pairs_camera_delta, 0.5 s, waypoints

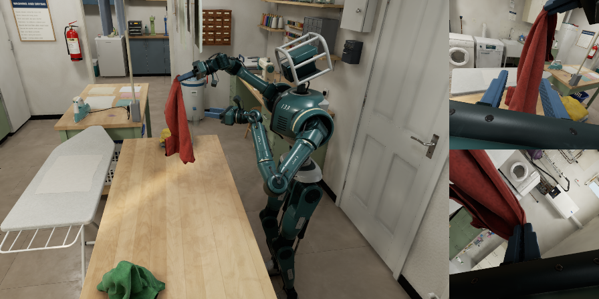R -201 -322 1395, -92 39 -8, 8 -1 -100, 4. L -66 -168 1373, -94 -16 30, 35 -42 84, 50. Base. Camera 1790, 2 -89 -46

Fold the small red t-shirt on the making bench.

R: position x=-23 y=+3 z=+2 rotation rx=-0.5 ry=+13.6 rz=+6.8 grip=-4 | L: position x=-26 y=-17 z=+33 rotation rx=+0.4 ry=-11.0 rz=-5.8 | base forward=+0 left=+0 turn_left=+0.0
